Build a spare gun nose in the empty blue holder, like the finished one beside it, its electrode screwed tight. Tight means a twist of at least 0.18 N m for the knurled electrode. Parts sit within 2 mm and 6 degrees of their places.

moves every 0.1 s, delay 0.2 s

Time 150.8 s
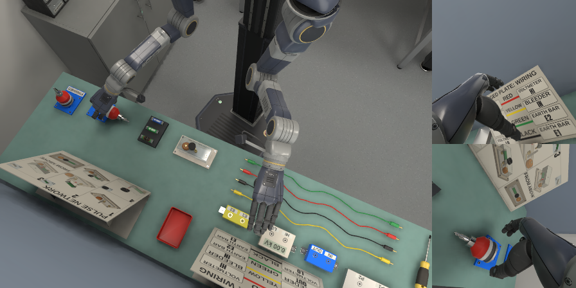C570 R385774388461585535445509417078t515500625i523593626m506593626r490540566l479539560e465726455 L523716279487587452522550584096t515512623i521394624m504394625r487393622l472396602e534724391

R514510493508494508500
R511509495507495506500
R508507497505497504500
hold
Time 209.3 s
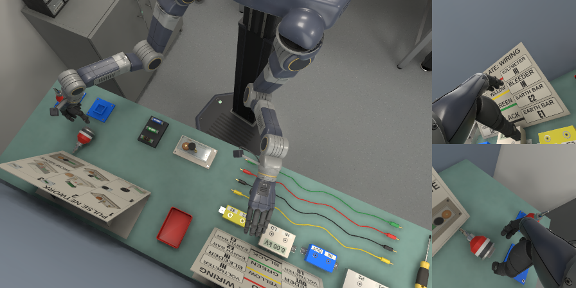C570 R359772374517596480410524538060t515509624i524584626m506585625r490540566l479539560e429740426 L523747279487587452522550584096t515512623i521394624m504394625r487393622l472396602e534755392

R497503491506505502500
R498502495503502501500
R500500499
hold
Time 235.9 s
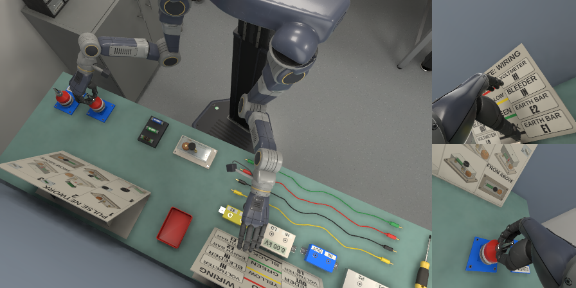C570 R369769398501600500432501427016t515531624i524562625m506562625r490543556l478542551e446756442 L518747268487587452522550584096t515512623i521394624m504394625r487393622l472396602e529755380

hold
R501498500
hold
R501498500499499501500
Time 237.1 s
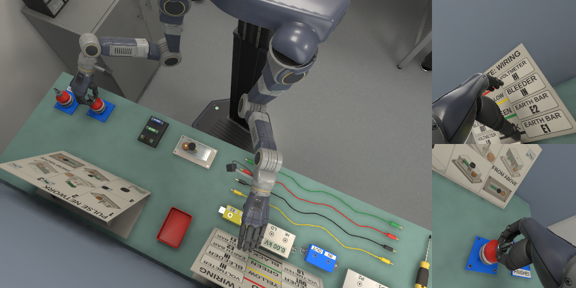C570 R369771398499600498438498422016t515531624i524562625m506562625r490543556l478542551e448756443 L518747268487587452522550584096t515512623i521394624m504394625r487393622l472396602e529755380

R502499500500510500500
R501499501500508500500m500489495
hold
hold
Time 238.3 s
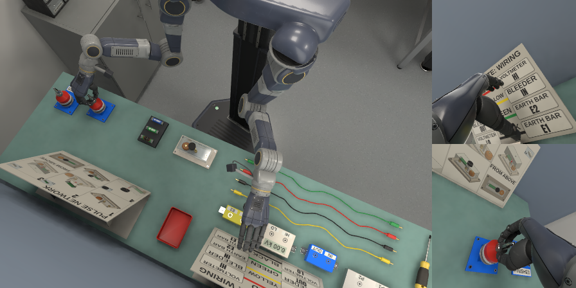C570 R369771398498600498434498425016t513531624i524561625m506562625r490543556l478542551e449756443 L518747268487587452522550584096t515512623i521394624m504394625r487393622l472396602e529755380

hold
R501500501500496500500
R501500500500491500500
R501500500500489500500
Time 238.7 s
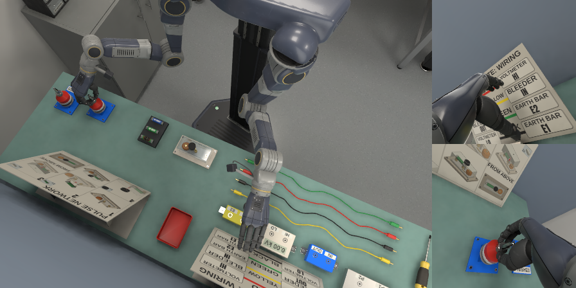C570 R369771398498600498433497426016t513531624i524561625m506562625r490543556l478542551e449756443 L518747268487587452522550584096t515512623i521394624m504394625r487393622l472396602e529755380

R501500501500489500500
R501500501500490500500
R501499501500491500500e492498505
R501497500499494500500
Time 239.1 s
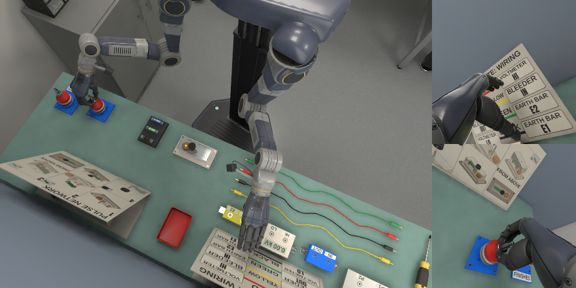C570 R369772398498600498444498417016t515530624i524561625m506562625r490543556l478542551e447756443 L518747268487587452522550584096t515512623i521394624m504394625r487393622l472396602e529755380

R501497501
hold
hold
R501499500t502525491i498487496m500488495
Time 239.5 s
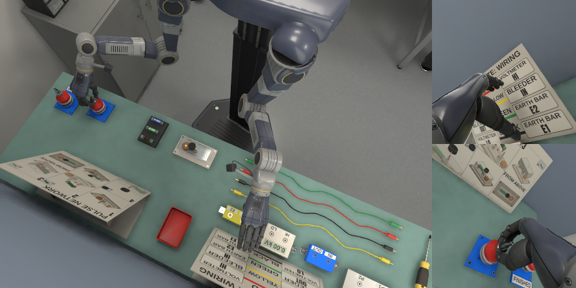C570 R369772398499600498452497412016t516530624i524562625m506562625r490543556l478542551e445755444 L518747268487587452522550584096t515512623i521394624m504394625r487393622l472396602e529756380

R501501500t503528489i497485495m500487494
R501502500m500486493
R501501500t503528488i497484494
R501500501
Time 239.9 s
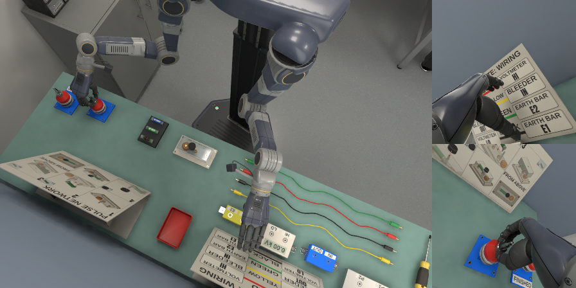C570 R369773398499600498452497412016t516531624i524562626m506562625r490543556l478542551e445755444 L518747268487587452522550584096t515512623i521394624m504394625r487393622l472396602e529755380

R502500501
hold
hold
R501500500501500500500
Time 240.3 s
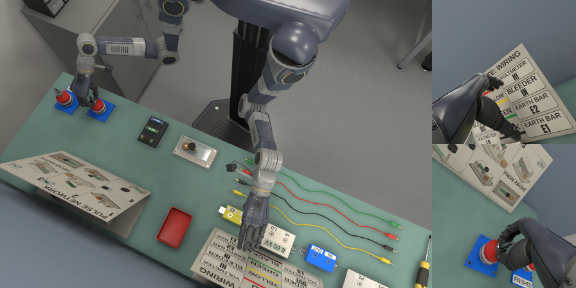C570 R369773398499600497452497412016t516531624i524562625m507562625r490543556l478542551e445756444 L518747268487587452522550584096t515512623i521394624m504394625r487393622l472396602e529755380

hold
hold
R501500500500507500500
R501500500500514500500
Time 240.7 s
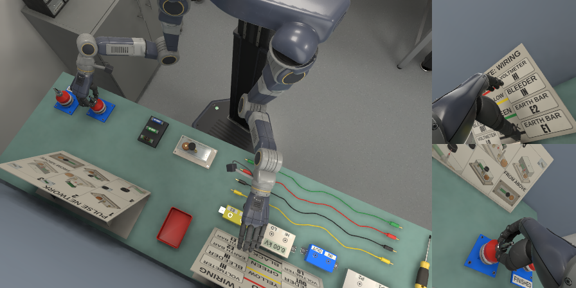C570 R369773398498600498452498412016t516531624i524561625m507562625r490543556l478542551e445755444 L518747268487587452522550584096t515512623i521394624m504394625r487393622l472396602e529755380

R502500500500516500500
R501500501500515500500
R501500501500509500500
hold
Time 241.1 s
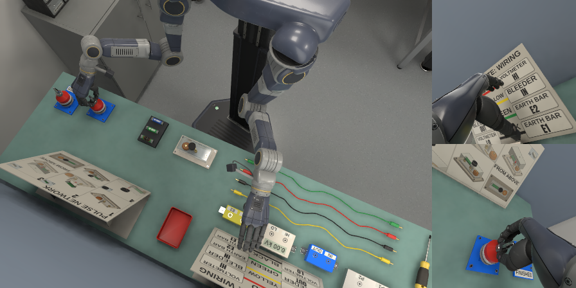C570 R369773398498600498434497425016t512531624i524560625m507563625r490543556l478542551e450757443 L518747268487587452522550584096t515512623i521394624m504394625r487393622l472396602e529755380

R500499501500501500500
hold
Rt509528489i497486495
R501500501501501500500
R501500500501507500500
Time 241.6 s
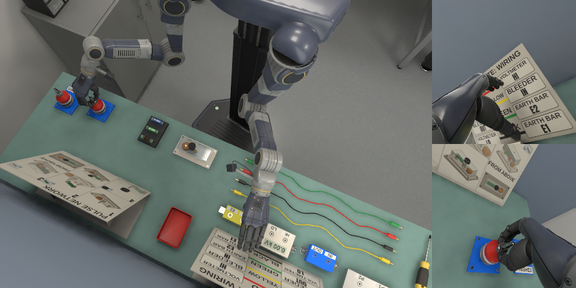C570 R369773398498600498432497427016t512531623i524560625m507563625r490543556l478542551e450757443 L518747268487587452522550584096t515512623i521394624m504394625r487393622l472396602e529755380

R501500500500512500500
R500499501500509500500
R500499501500504500500t512528489m498484492
hold
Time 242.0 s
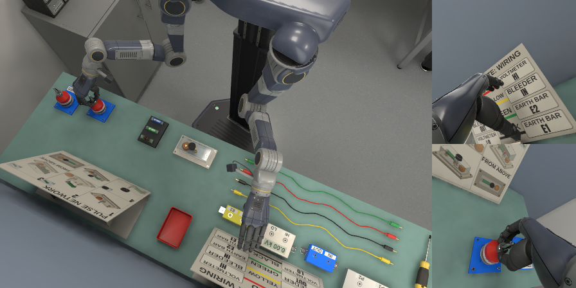C570 R369773397498600498424498435015t510531623i525560625m507563625r490543556l478542551e452757443 L518747268487587452522550584096t515512623i521394624m504394625r487393622l472396602e529755380

hold
R500500501500506500500t514529488
R500500501500510500500
R501499501500507500500
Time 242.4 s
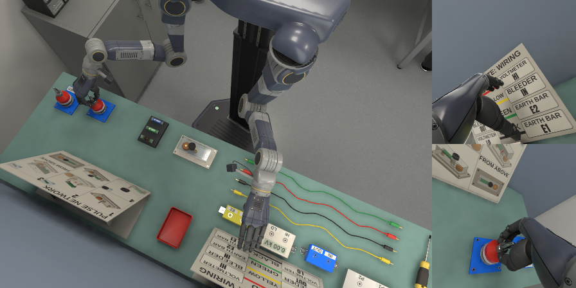C570 R369773397498600498422498437015t510531623i525560625m506563625r490543556l478542551e452757443 L518747268487587452522550584096t515512623i521394624m504394625r487393622l472396602e529755380

hold
Rt515529488i496485494
hold
R500501501t512522493i497489496m500488495
Rt504508499i499496499m500496499
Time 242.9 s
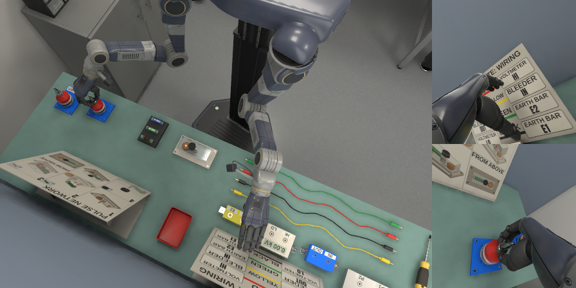C570 R369773397498600498419498442015t510531623i524561625m506562624r490543556l478542551e453757443 L518747268487587452522550584096t515512623i521394624m504394625r487393622l472396602e529755380

Rt500499500i501500500m500501500
Rt500498500i501502500m499503500
Rt500497500i500503500m500504500
Rt500496500i500504500m500505500
Rt503489500i499513500m500512501r500500503l501498502
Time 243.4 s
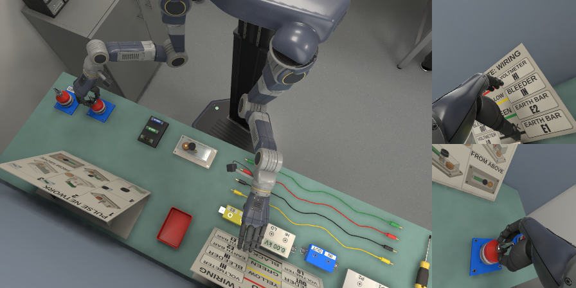C570 R369774398498600499418498442021t510528624i525563626m506565625r490543556l478542551e453757443 L518747268487587452522550584096t515512623i521394624m504394625r487393622l472396602e529755380

Rt504489500i499513499r500499504l501497503
Rm500507500r500498507l500498505
Ri499503500r500499504
Rt501499501r500500504l500500503
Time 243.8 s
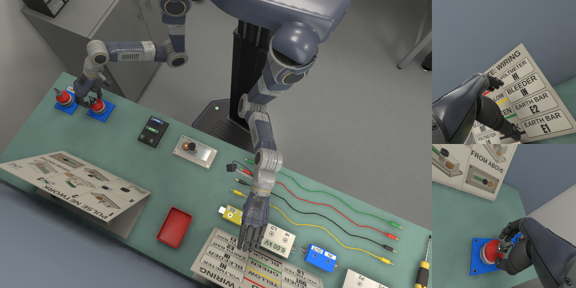C570 R369774398498600499418498442044t513517624i524576625m506576625r490541560l479539554e453757443 L518747268487587452522550584096t515512623i521394624m504394625r487393622l472396602e529755380

Rr500500502
Rr500500502l501500502
Rr500500502
Rr500500502l500500502
Rr500499501
Rr500499501l500500501
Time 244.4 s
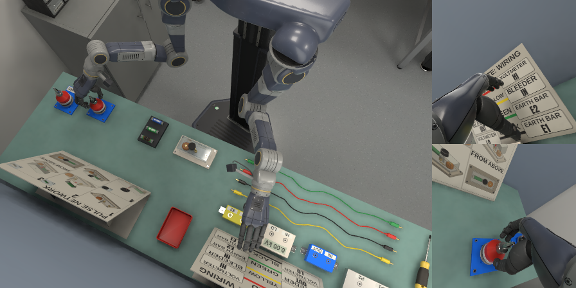C570 R369774398498600499418498442045t514516625i523576625m506576625r490541566l478539559e453757443 L518747268487587452522550584096t515512623i521394624m504394625r487393622l472396602e529755380

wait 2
R501493500t501493500i500508500m500508500
R501486500t501490500i500510500m500510500
R501478501
R502471501
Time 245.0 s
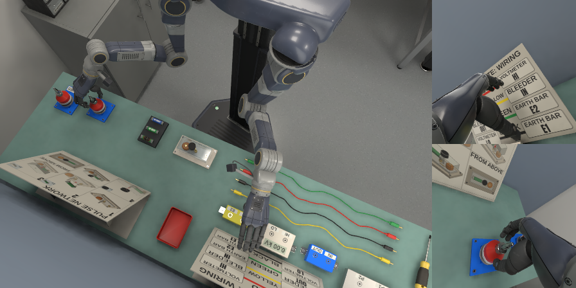C570 R369772397498600499418498442052t515513625i523580626m506580625r490540566l479539559e453757443 L518747268487587452522550584096t515512623i521394624m504394625r487393622l472396602e529755380

R504466503499500502500
R509464506498500504500
R516467512495500507500
R522473516492500511500
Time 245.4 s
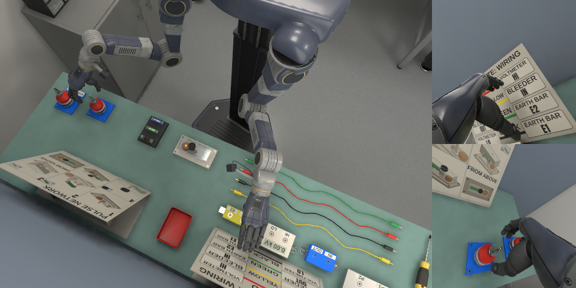C570 R370757399495600497418494442065t515506625i523586625m506586625r490540566l479539559e447756442 L518747268487587452522550584096t515512623i521394624m504394625r487393622l472396602e529755380

R525479518491500512500
R524484518492500511500
R521489515493500509500
R516493511495500507500
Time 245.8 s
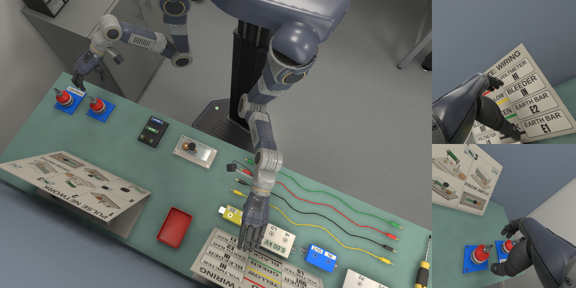C570 R378748404480597486421476444065t515506625i523586625m506586625r490540566l479539559e458758443 L518747268487587452522550584096t515512623i521394624m504394625r487393622l472396602e529756380

R508496506
R502499503499500501500
R500500501
hold
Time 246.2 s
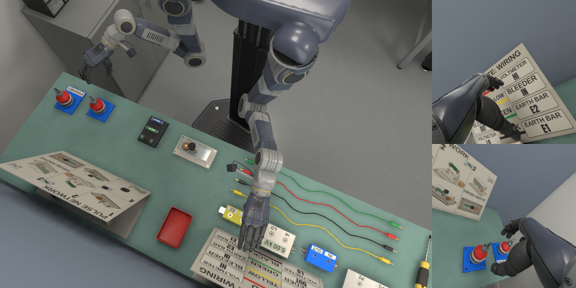C570 R383745408472594481423466446065t515506625i523586625m506586625r490540566l479539559e472757443 L518747268487587452522550584096t515512623i521394624m504394625r487393622l472396602e529755380

hold
hold
R501500501
hold
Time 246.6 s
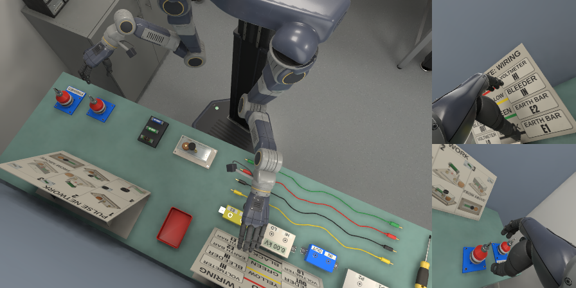C570 R383745408472594480423466446065t515506625i523586625m506586625r490540566l479539559e473757442 L518747268487587452522550584096t515512623i521394624m504394625r487393622l472396602e529755380

R501500501
hold
hold
hold
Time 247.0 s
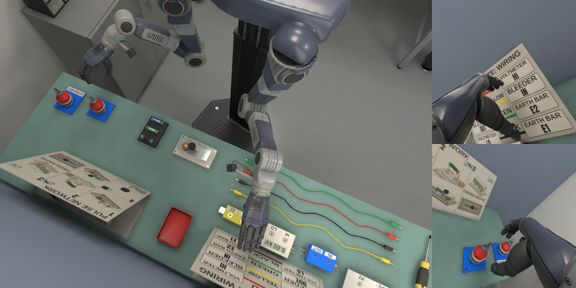C570 R383746408472594480423466446065t515506625i523586625m506586625r490540566l479539559e473757442 L518747268487587452522550584096t515512623i521394624m504394625r487393622l472396602e529755380

done
